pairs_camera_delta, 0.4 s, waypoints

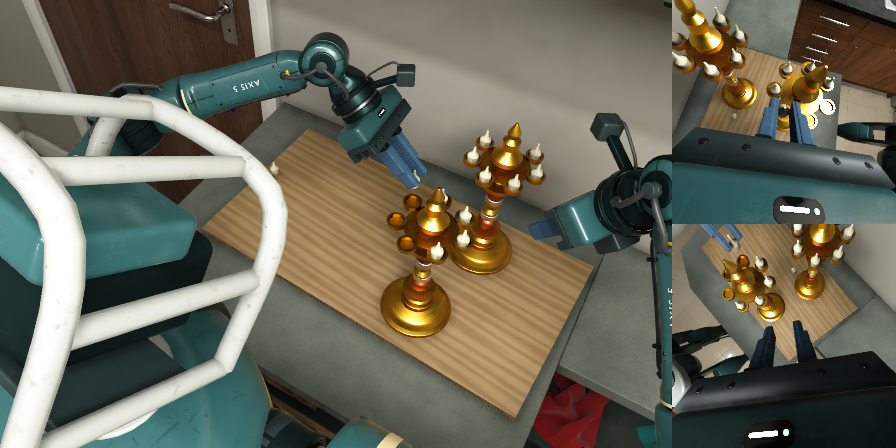R 267 1 749, -25 17 95, 88 -36 30, 26. L 113 -73 878, 61 72 33, -50 68 -54, 16. Base. Camera 927, 0 -63 -78

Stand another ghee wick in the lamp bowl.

R: position x=+1 y=+0 z=+0 | L: position x=+0 y=+23 z=+15 rotation rx=-0.6 ry=+1.2 rz=+1.5 grip=-9 | base forward=+0 left=+1 turn_left=+0.0
